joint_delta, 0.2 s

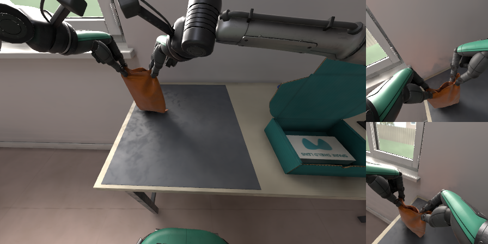R joints 116 27 -88 107 55 -58 93, 553 113 215, 16 49 -86, 96 12 25, 0, tips 16 39 126, 26 49 125, 8 49 127, -10 43 56, -22 42 51. L joints 61 58 -21 123 60 -80 49, 550 203 220, 23 -30 -93, -97 -1 -24, 0, tips 15 -40 126, 16 -53 126, 7 -45 62, -10 -43 56, -22 -42 51. Torso joints 159. Base. Head 3 34. Camera 190 5 395, 67 5 -74, 6 -100 -1

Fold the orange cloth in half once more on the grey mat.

R502496503491505500494500t502528488i494487494m497487492r499500500l500500500 L510493496491496498495500t502481494i503516494m500501501r500500500l500500500 E501500
